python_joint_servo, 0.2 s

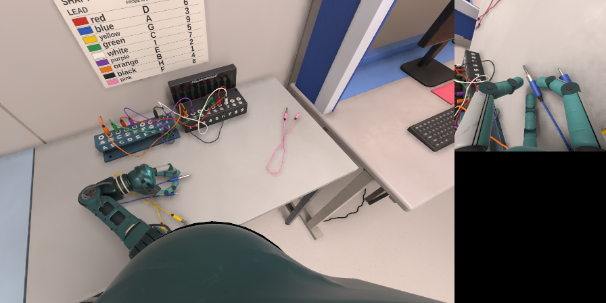R joints -44 28 60 -89 -113 -87, 480 105 881, 27 -71 -65, -23 60 -76, 28, tips 0 -23 153, 19 11 153, -19 11 152. Torso joints 674. Base. Camera 99 -15 1558, 55 -11 -83, -20 -98 0
arm.servo_j([-0.772, 0.482, 1.044, -1.547, -1.980, -1.523])
arm.gripper.move(0.028)
arm.move_thumb(0.000, -0.023, 0.153)
arm.move_index(0.019, 0.011, 0.153)
arm.move_middle(-0.019, 0.011, 0.152)
torso.move(0.674)
base.move(0.000, 0.000, 0.000)

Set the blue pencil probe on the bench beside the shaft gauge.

arm.servo_j([-0.775, 0.477, 1.032, -1.547, -1.982, -1.504])
arm.gripper.move(0.014)
arm.move_thumb(0.000, -0.015, 0.153)
arm.move_index(0.014, 0.008, 0.153)
arm.move_middle(-0.012, 0.007, 0.152)
